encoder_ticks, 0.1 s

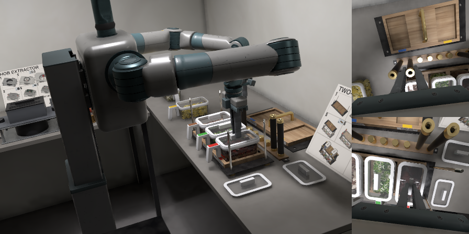R joints 92 17 -112 113 -97 70 -82, 485 -17 122, 0 0 -100, -1 -100 0, 13. L joints 80 39 -89 94 81 -86 55, 640 227 145, 0 0 -100, 0 -100 0, 26. Torso joints 783. Base. Camera -117 -1295 820, 25 89 -39, 94 -32 -12
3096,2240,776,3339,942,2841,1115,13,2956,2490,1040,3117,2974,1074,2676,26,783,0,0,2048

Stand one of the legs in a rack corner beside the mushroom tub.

3103,2243,781,3347,950,2846,1117,0,2956,2491,1040,3120,2973,1074,2678,0,783,0,0,2048
